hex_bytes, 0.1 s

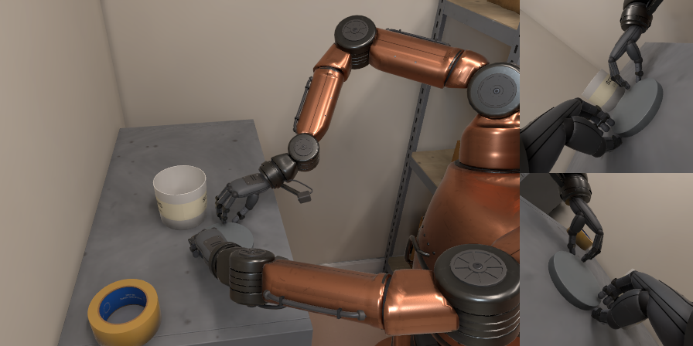R -68 598 721, -43 88 -19, -81 -47 -36, 15, tips 11 26 105, 18 54 106, 3 54 105, -10 54 102. L -102 598 605, -26 89 39, 47 46 -75, 16, tips 12 -25 104, 18 -54 105, 3 -54 105, -10 -55 102. Camera 617, 0 55 83, 100 1 0

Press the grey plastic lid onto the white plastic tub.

81480B809800800800C9380D7FA7FC8008008008008008008008008008107F2806800800800CAC800800800800800800800800800800800800
